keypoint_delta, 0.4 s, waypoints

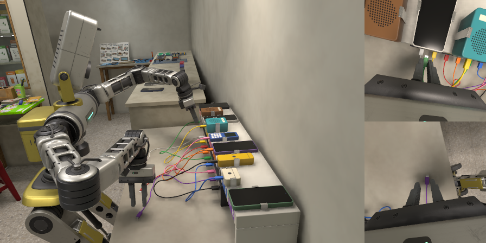R -176 558 711, -2 97 -25, -100 0 6, 26. L 38 458 1172, 31 95 2, 5 0 -100, 11. Base. Camera 610, -2 37 93, 100 6 0

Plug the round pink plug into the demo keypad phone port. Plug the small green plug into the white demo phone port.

R500503495500499498500500501 L503499500500500511501500489 B500500499
